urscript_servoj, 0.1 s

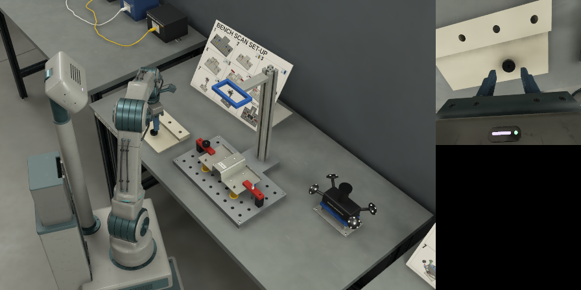R joints -55 14 15 102 -4 65 57, 232 423 63, 0 0 -100, 25 -97 0, 46. Torso joints 270. Base. Camera 4 -1141 1504, 21 68 -70, 96 -28 2
servoj([-0.9604, 0.2364, 0.2632, 1.7822, -0.0654, 1.1282, 0.9923])
rq_move(147)
set_torso([0.270])
set_base([0.000, 0.000, 0.0000])

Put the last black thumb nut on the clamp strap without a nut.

servoj([-0.9486, 0.2410, 0.2775, 1.7867, -0.0703, 1.1208, 0.9009])
set_base([0.000, 0.000, -0.0003])
